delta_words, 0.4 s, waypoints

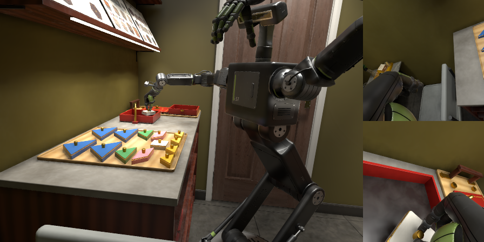R -205 258 1504, 1 100 0, -71 0 70, 1, tips 15 35 124, 16 58 125, 7 45 63, -10 43 56, -22 42 51. L 136 -81 634, 0 100 0, 93 0 38, 96, tips 15 12 123, 21 -106 124, 4 -106 125, -13 -107 122, -28 -104 102. Base. Camera 1196, 1 22 98, 100 -4 0

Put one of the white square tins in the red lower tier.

R down 10 tipaway 0 close 1t501513495i502488495m500499501r500500500l501499501 L right 0 tipaway 0 B500500500
